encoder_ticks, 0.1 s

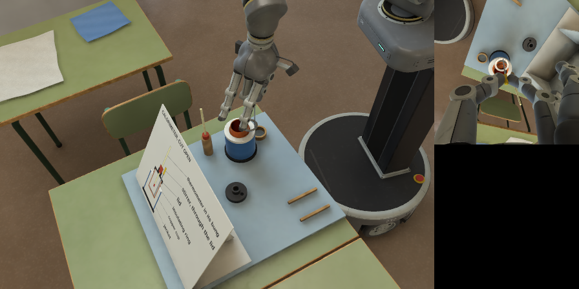R joints -24 22 -6 104 -12 57 -37, 576 189 1064, 9 4 -100, 77 63 9, 2, tips 0 -15 176, 30 95 176, 0 10 178, -30 101 174. Torso joints 805. Base. Camera 773 868 1827, -7 -59 -80, -97 23 -8
1769,2296,1984,3229,1914,2698,1626,2,0,-15,176,30,95,176,0,10,178,-30,101,174,805,0,0,2048

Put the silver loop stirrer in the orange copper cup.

1827,2309,2008,3218,1921,2699,1477,0,0,-4,171,30,95,176,0,-7,170,-30,108,170,805,0,0,2048
